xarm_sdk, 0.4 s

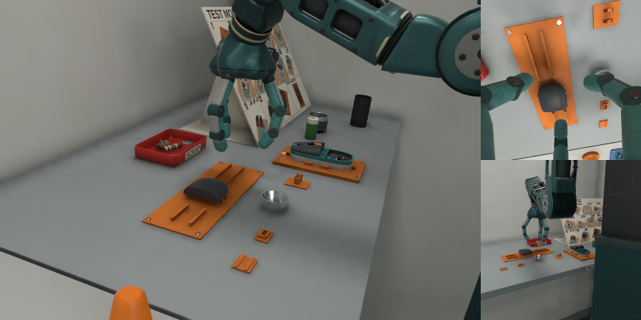R 350 -188 90, -1 12 -99, -41 91 11, 72, tips 0 -46 153, 35 20 154, -40 23 153. Base. Camera 408 441 307, -9 -92 -38, -99 7 8
arm.set_servo_cartesian([349.9, -187.9, 89.9, 173.7, 2.1, -156.1])
arm.set_gripper_position(414)
arm.move_thumb(0.0, -46.3, 152.5)
arm.move_index(34.5, 19.9, 153.9)
arm.move_middle(-40.5, 23.4, 152.5)
base.move(0.0, 0.0, 0.0)

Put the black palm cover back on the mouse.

arm.set_servo_cartesian([386.2, -147.5, 79.8, 174.5, 6.9, -149.9])
arm.set_gripper_position(415)
arm.move_thumb(0.0, -46.2, 153.1)
arm.move_index(34.6, 19.5, 154.0)
arm.move_middle(-40.9, 23.6, 152.2)
